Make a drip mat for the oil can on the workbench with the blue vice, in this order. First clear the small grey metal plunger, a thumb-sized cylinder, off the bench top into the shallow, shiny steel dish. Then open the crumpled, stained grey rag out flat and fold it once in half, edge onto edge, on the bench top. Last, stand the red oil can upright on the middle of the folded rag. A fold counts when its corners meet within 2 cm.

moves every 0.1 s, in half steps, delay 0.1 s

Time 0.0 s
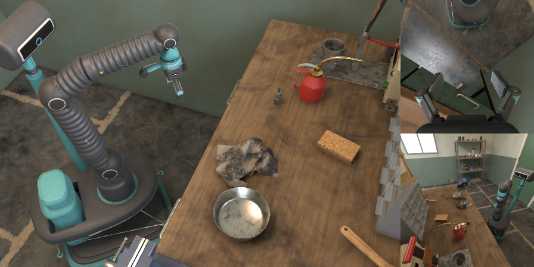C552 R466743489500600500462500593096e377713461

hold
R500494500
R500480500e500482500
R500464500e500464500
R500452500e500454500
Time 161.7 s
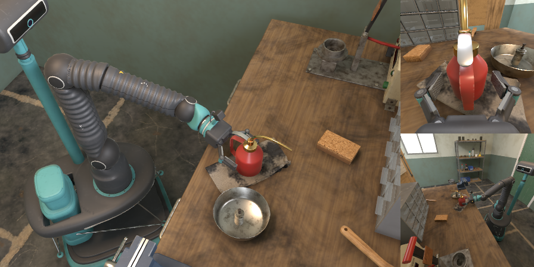C552 R521734414575520437436500423096e386695467

R447476544
R446464545
R447452544
R451448539
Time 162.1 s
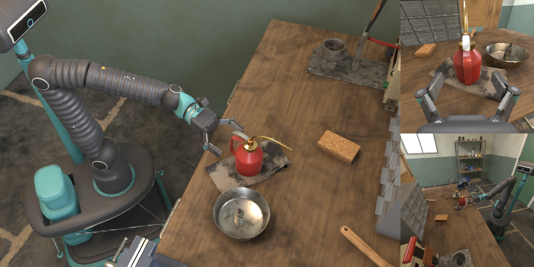C552 R510729423575520437436500423096e372697467

R462456530
R474470520
R489484509
R497494503
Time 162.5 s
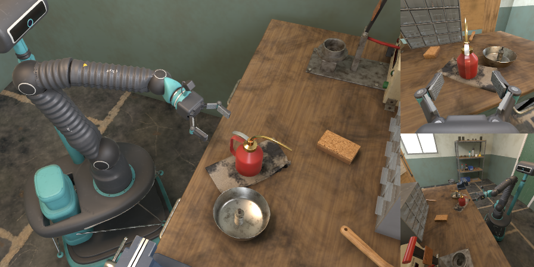C552 R501720430575520437436500423096e362700466

hold
hold
hold
hold
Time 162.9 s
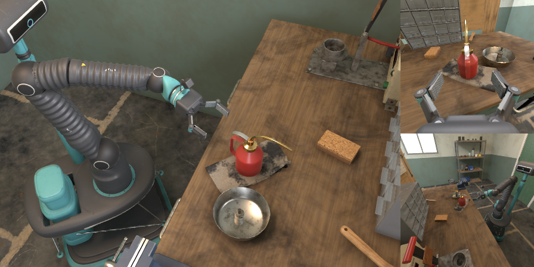C552 R501720430575521437436500423096e361700465

hold
hold
hold
hold
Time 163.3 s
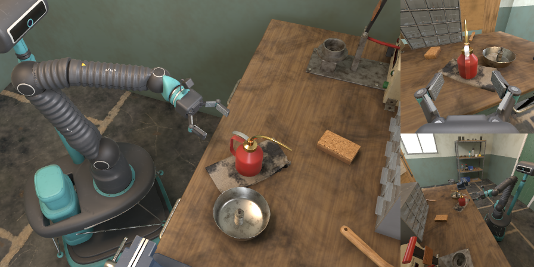C552 R501720430575520437436500423096e361700465

done
